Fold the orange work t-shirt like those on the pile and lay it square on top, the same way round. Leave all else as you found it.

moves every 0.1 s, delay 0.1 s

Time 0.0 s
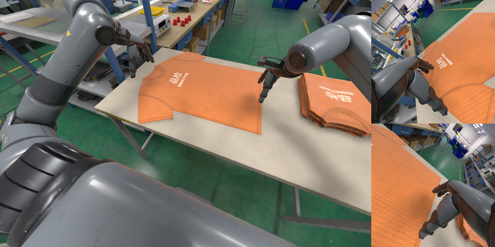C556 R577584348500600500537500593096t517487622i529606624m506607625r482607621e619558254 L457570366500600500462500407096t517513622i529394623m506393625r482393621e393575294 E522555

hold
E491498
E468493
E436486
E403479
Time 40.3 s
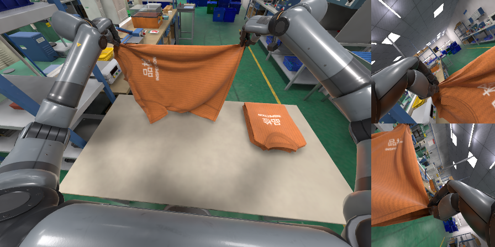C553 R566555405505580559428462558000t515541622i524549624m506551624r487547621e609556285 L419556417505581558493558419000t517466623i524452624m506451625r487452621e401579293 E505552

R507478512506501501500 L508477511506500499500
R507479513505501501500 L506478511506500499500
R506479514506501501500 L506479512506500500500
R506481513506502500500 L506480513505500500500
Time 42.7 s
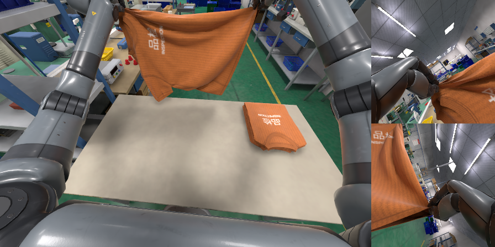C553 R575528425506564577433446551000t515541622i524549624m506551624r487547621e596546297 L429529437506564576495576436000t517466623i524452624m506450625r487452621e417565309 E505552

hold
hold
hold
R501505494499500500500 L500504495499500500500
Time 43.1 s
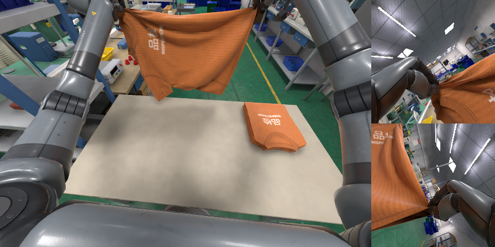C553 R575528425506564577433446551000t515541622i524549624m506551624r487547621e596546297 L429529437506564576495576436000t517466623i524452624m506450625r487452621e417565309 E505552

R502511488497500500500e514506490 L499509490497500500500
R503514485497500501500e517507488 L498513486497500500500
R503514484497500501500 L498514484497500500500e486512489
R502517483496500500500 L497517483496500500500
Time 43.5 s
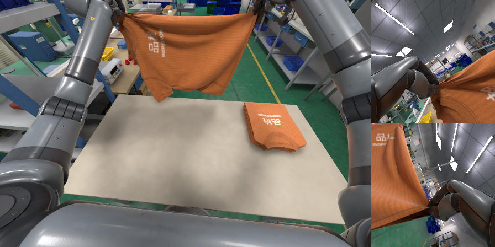C553 R575532420506567574433447552000t515541622i524549624m506551624r487547621e600548293 L429534432506567574495574433000t517466623i524452624m506450625r487452621e415568307 E505552

R501518482496500500500 L496517482496500500500
R501519481495500501500 L496520481495500500500
R501519481495500501500 L496519480495500501500
R501520480495500500500 L497519479495501501500
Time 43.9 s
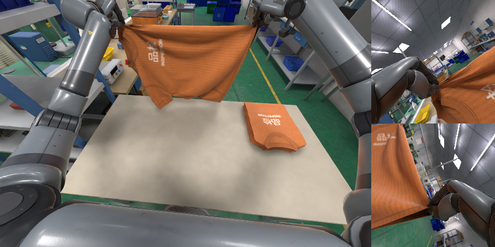C553 R576541412506571570433451556000t515541622i524549624m506551624r487547621e608553287 L428542424505572569495570428000t517466623i524452624m506450625r487452621e409574301 E505552

R502522479495500500500 L497520478495501500500
R501523477495500501500 L496522477495500500500
R500524475494499501500 L496523476494500500500
R500525475494499501500 L497525475494500501500
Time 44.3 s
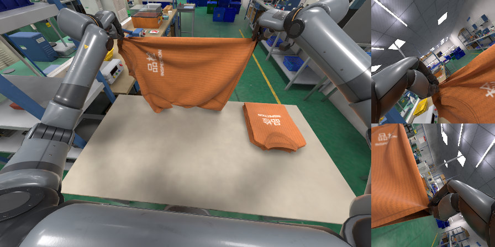C553 R576551403505576565434454559000t515541622i524549624m506551624r487547621e614556279 L426552414505577564494564424000t517466623i524452624m506451625r487452621e403580294 E505552

R499527476494500501500 L497525474494500501500
R499529475494500500500 L497527473494500500500
R499528474494500500500 L497529473494500500500t504470487
R499528473493500501500 L497530473494500501500
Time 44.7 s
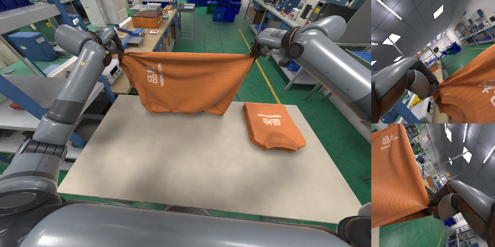C553 R576564391505581558434459563000t515541622i524549624m506551624r487547621e620559270 L425564403505582557494558418000t516466623i524452624m506451625r487452621e398586285 E505552

R498529472493500501500 L498530473493500501500
R496530472493500500500 L498530472493500500500
R495529472494500500500 L498531472493500500500
R496530472493500501500 L498532472493500501500
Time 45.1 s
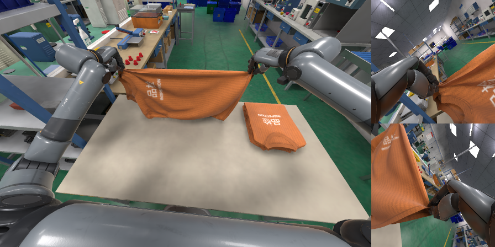C553 R574577379504587550434465567000t515541622i524549624m506551624r487547621e624560261 L424577390504587549494550413000t516465623i524452624m506453624r487452621e394592274 E505552

R497531472493500501500 L498532472493500501500
R498531471493500501500 L498531472493500501500
R498529470493500500500 L497530473493500500500
R497528470493500500500 L497531472493500500500
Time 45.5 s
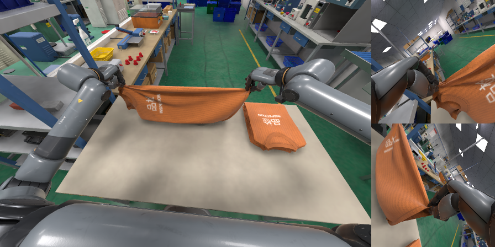C553 R573590366503591541435471570000t515541622i524549624m506551624r487547621e627559251 L423591378503591541493541409000t516464623i524452624m506452624r487452621e391597262 E505552

R497528470493500501500 L497530471493500501500
R498529469493500501500 L497530471493500501500e495501472
R498530469493500500500 L498530472493501501500
R497531470494499500500 L498530472494501500500
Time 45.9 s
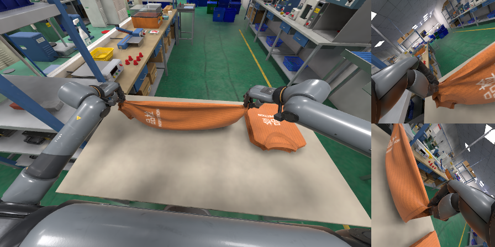C553 R572603352503595532435478573000t515541622i524549624m506551624r487547621e629556243 L422605365502595531493531405000t516463623i524452624m506452625r487452621e390599249 E505552

R497532471494499501500 L498530472494500500500
R498532470494500501500 L499529473494500501500
R498530471494500500500 L499528474494500501500
R499528472494500500500 L498528474494500500500
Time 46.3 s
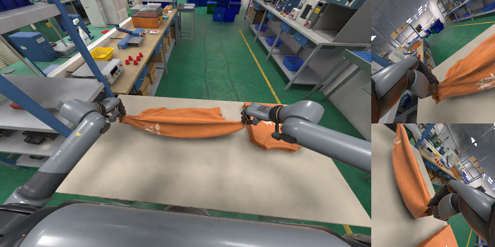C553 R571617339502597523435484574000t515541622i524549624m506551624r487547621e630554236 L422618353502597523492523403000t516463623i524452624m506452625r487452621e390600237 E505552

R499528473494500501500 L497529474494500500500
R498528475495500501500 L497528473494500501500
R497527477495500500500 L497526474495500501500t505473488
R497527477495500500500 L498526475495500500500
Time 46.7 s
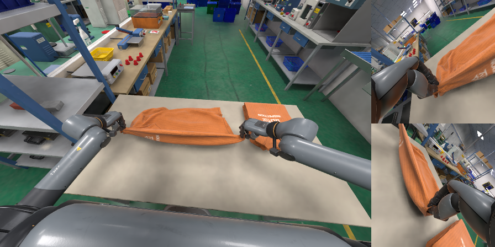C553 R570629328501599516435489575000t515541622i524549624m506551624r487547621e630553231 L420630341501599515492515401000t514463622i523453624m506452625r487452621e392600226 E505552

R498526476495500500500 L498524476495500500500
R498525476495500501500 L499523475495500500500
R499523478495500501500 L499522475496500501500
R500521479496500500500 L498521477496500501500
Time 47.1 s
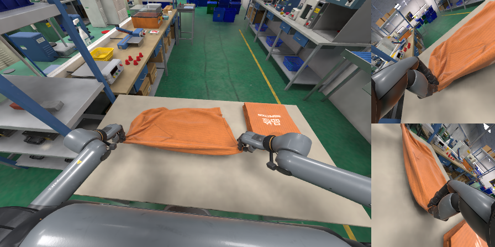C553 R569641317500600508435494576000t515541622i524549624m506551624r487547621e629557228 L420641330501600508492508401000t514462622i523453624m506452625r487452621e394598216 E505552

R500519480497500500500 L498519479496500500500
R499518480497500500500 L498518479497500500500
R498516480 L499517479497500500500
R498514482498500500500 L500515481
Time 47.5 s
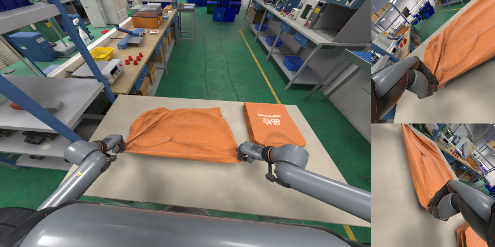C553 R569649308500600503435498576000t515541622i524549624m506551624r487547621e629559224 L419649320501600503492503400000t514462622i523453624m506452625r487452621e396597208 E505552

R499514484498500500500 L499514483498500500500
R500513485498500500500 L498513484498500501500
R500512486498500500500 L498512485498500501500
R500507491 L499507491
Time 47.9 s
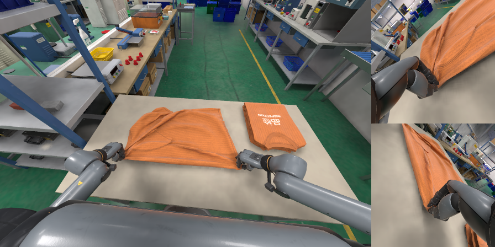C553 R568655301500600501435500576000t515541622i524549624m506551624r487547621e628561220 L418655312500600500492500400000t514462622i523453624m506451625r487452621e398595202 E505552

R500502496 L500502496
hold
L500500500
hold
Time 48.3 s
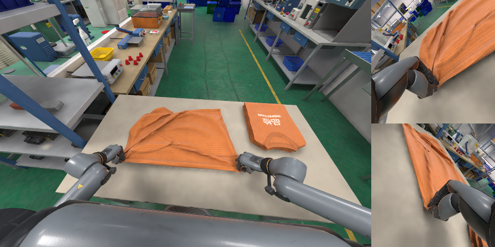C553 R568656299500600500435500576000t515541622i524549624m506551624r487547621e628562219 L418656311500600500492500400000t514462622i523453624m506451625r487452621e399594200 E505552

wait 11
L500500500t506474489
R499501500t505519491i499489495m500496497r500504501 L500501500t505480492i499511495m500506497r500497500
R499503499t503500499i501507500m500509500r499517502 L500502499t503497498i501491502m500490500r499486502
R498504499t502479502i502524501m500523501r498525501 L499503499t502517501i502476502m500476500r498475502
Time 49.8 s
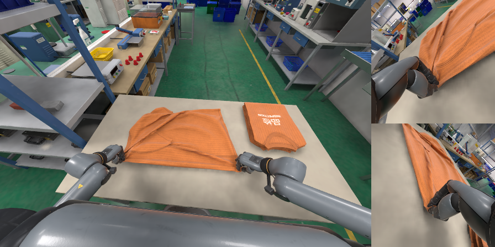C553 R568656299500600500435500576000t515541622i524550624m506552624r487550622e628562219 L418657311500600500492500400000t515462622i524453624m506451625r487451621e399594200 E505552

R498504499t502473503i502526501m500519501r498526500 L499504499t502523501i503470501m500473501r498475501
R499503499t500476502i502519500m500514500r499515499 L499505499t501523502i503474500m500482500r499486498
R500503498t500489500i501510500m500509500r499508498 L500504499t500511500i501489499m500491499r499493498
R500504498m500506500 L500504499r500496499
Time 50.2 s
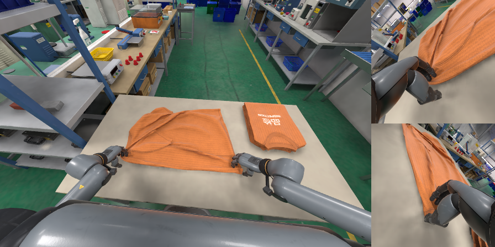C553 R568658299500600500435500576042t517516624i526576625m506574625r485577622e628564218 L418658310500600500492500400045t517484624i526422625m506424625r485425622e400594200 E505552

R500503500i500502500 L500503499
hold
R500501500
hold
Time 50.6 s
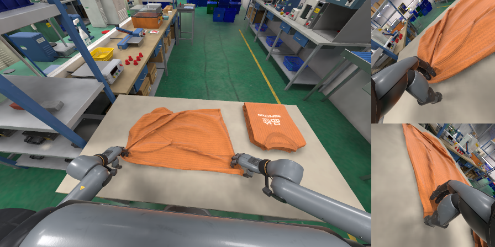C553 R568659299500600500435500576047t517515624i526579625m506579625r485579621e627565218 L418659310500600500492500400047t517485623i526422625m506422624r485422621e400595200 E505552

hold
R500499500500501501500 L500499500
R500494500 L500495500
R501489501500502500500 L500491500500501499500
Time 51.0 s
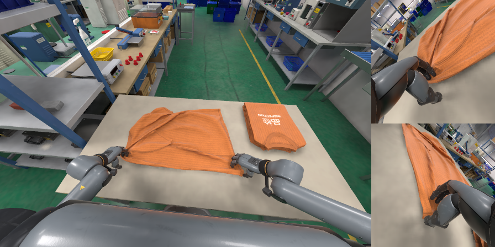C553 R568659298499600500435500576047t517515624i526579625m506579625r485579621e627566218 L418659310500600500492500400047t517485623i526422625m506422624r485422621e400595200 E505552

R501485501500503500500 L499488501500502499500
R500484501500503500500 L499486502501502500500
R501485502500503500500 L499484503500502500500
R501486502500504500500 L500483504500503500500
